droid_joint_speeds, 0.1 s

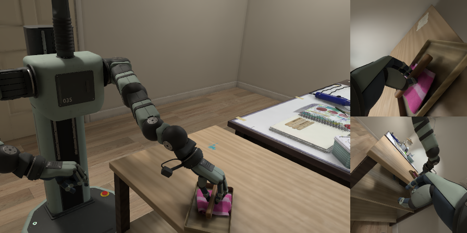R joints 106 67 58 114 11 -18 -101, 478 -152 32, 17 39 -91, 39 82 42, 16, tips 13 20 104, 13 59 105, 5 37 62, -8 33 55. L joints 92 -20 -12 15 33 -42 22, 746 119 33, 13 12 -98, -86 -47 -17, 8, tips 13 -27 104, 18 -48 105, 3 -48 105, -11 -47 102. Torso joints 564. Camera 1144 -387 544, -69 61 -39, 64 76 5

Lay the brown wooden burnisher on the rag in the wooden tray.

[0.00, 0.00, 0.00, 0.00, 0.00, 0.00, 0.00, 0.81, 0.000, 0.000, 0.000, 0.000, 0.000, 0.000, 0.000, 0.000, 0.000, 0.000, 0.000, 0.000, -0.09, 0.00, -0.27, -0.06, -0.23, -0.10, 0.28, 1.00, 0.000, 0.000, 0.000, 0.000, 0.000, 0.000, 0.000, 0.000, 0.000, 0.000, 0.000, 0.000, 0.000]
